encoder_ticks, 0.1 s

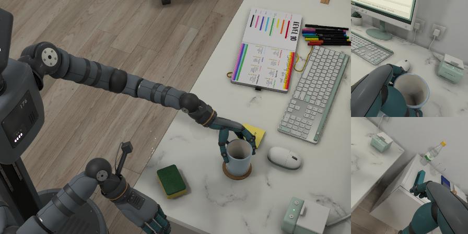R joints 79 29 -67 99 49 -92 60, 526 -70 200, 0 0 -100, 100 0 0, 96, tips 15 -12 123, 21 106 124, 4 106 125, -13 107 122, -28 104 102. L joints 35 34 -19 70 33 -40 67, 650 293 79, 53 -53 -67, -71 -71 0, 71, tips 15 -5 125, 21 -90 125, 4 -91 125, -12 -89 122, -28 -88 109. Torso joints 655. Camera 885 -581 1459, -28 54 -80, 90 43 -2
2945,2379,1291,3172,2605,1002,2732,96,15,-12,123,21,106,124,4,106,125,-13,107,122,-28,104,102,2449,2432,1836,2842,2428,1589,2816,71,15,-5,125,21,-90,125,4,-91,125,-12,-89,122,-28,-88,109,655

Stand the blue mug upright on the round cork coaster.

2945,2379,1291,3173,2605,1002,2732,96,15,-12,123,21,106,124,4,106,125,-13,107,122,-28,104,102,2447,2431,1835,2836,2428,1594,2813,56,16,-42,119,20,-70,125,5,-79,124,-12,-83,121,-28,-88,109,655
